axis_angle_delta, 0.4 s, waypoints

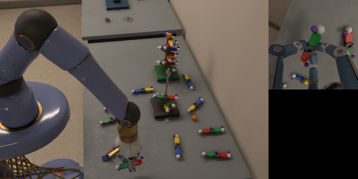R 436 -207 842, 0 0 -100, -5 100 0, 19, tips 0 -23 146, 10 6 146, -15 9 145. Base. Camera 380 -711 1675, 11 72 -69, 99 -15 0

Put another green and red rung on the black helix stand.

position: 1.8 2.6 5.6; rotation: -0.05 -0.05 1.00 1.9; gripper: 0.4; thumb: 0.0 0.6 -0.2; index: -0.2 -0.4 -0.2; middle: 0.0 -0.3 -0.1
base: 0.0 0.0 0.0
